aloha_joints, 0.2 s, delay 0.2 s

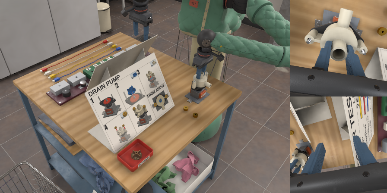R joints 117 31 -105 103 -68 85 -102, 734 -38 331, 0 0 -100, -18 -98 0, 55. L joints 71 58 -69 127 84 -99 147, 615 249 138, 0 0 -100, 99 -17 0, 27. Torso joints 693. Base. Camera 1681 645 948, -62 -43 -65, -57 82 0
[1.242, 1.015, -1.209, 2.212, 1.472, -1.736, 2.561, 0.25, 2.048, 0.541, -1.830, 1.798, -1.180, 1.479, -1.778, 0.50, 0.693, 0.000, 0.000, 0.000]

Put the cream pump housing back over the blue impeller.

[1.241, 1.016, -1.209, 2.212, 1.472, -1.735, 2.561, 0.41, 2.048, 0.541, -1.830, 1.798, -1.180, 1.479, -1.778, 0.50, 0.693, 0.000, 0.000, 0.000]
